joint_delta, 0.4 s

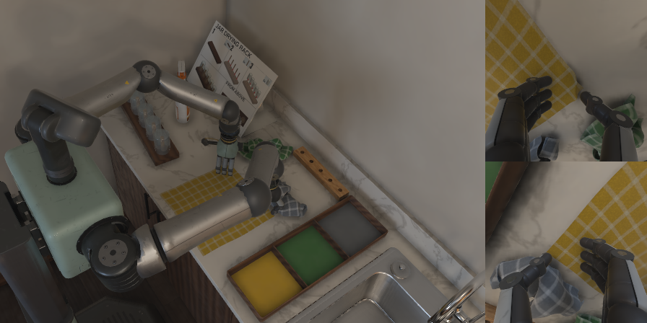R joints 100 10 -127 67 -61 21 14, 640 -119 941, 1 0 -100, -71 71 -1, 45, tips 0 -32 145, 23 30 147, 0 31 147, -23 30 146. L joints 98 10 -125 65 -63 21 12, 643 122 942, 0 0 -100, 71 71 0, 44, tips 0 32 145, 23 -30 147, 0 -30 147, -23 -30 147. Torso joints 812. Base. Camera -61 -775 2320, 42 49 -76, 81 -59 8

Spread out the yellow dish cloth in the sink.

R488489498484505499499500t500501500i500500500m500500500r500501500 L491501503509505487509499t500500500i500500500m500500500r500500500 B500500500
